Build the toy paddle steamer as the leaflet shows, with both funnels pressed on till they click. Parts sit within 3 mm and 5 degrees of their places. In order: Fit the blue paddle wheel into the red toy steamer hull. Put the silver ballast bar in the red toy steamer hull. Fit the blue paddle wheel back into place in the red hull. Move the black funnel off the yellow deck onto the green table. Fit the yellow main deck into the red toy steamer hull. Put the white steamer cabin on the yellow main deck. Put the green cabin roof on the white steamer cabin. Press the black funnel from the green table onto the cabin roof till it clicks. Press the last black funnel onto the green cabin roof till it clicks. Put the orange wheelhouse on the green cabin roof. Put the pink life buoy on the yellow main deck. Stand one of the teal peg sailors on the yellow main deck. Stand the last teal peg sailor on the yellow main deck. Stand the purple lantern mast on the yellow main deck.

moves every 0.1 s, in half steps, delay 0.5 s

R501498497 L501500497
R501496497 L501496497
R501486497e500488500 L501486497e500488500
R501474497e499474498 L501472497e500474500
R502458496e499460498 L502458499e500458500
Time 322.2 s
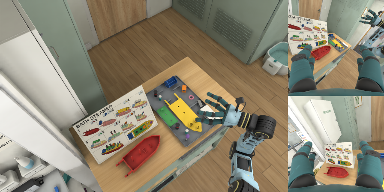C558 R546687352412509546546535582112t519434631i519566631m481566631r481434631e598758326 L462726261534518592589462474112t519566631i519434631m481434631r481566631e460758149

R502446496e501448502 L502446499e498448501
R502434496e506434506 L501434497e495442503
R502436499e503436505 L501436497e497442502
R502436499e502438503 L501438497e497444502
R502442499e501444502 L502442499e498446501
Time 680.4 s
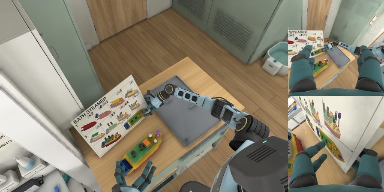C558 R479791406422557473492534594050t519467631i519533631m481533631r481467631e582742377 L477701297520518596592462488112t519566631i519434631m481434631r481566631e492733186

R508498486e514496504
R510498485
R511498487
R511498487
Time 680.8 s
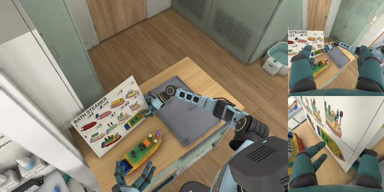C558 R480791404423557473492533594050t519467631i519533631m481533631r481467631e585743376 L477701297520518596592462488112t519566631i519434631m481434631r481566631e492733186

R509498488
R508498486
R510498485
R510498485
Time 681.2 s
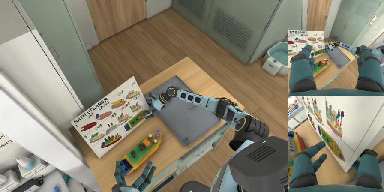C558 R481791402423557473492533594050t519467631i519533631m481533631r481467631e587742377 L477701297520518596592462488112t519566631i519434631m481434631r481566631e492733186

R511498487
R509498488
R509498488
hold
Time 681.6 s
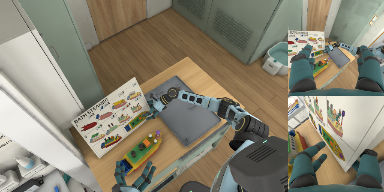C558 R482791400423557473492534594050t519467631i519533631m481533631r481467631e590742377 L477701297520518596592462488112t519566631i519434631m481434631r481566631e492733186

hold
hold
hold
R502498496
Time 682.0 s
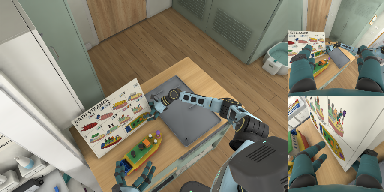C558 R484791398422557473492533594050t519467631i519533631m481533631r481467631e592743376 L477701297520518596592462488112t519566631i519434631m481434631r481566631e492733186

R505498493
R507498487
R508498486
R509498483
R508498486
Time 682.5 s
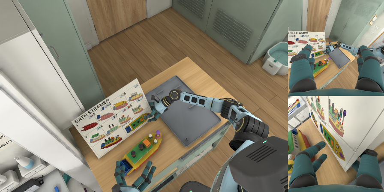C558 R484791397423557473492534594050t519467631i519533631m481533631r481467631e593743376 L477701297520518596592462488112t519566631i519434631m481434631r481566631e492733186

R508498486
R508500486
R508498486
R508498486
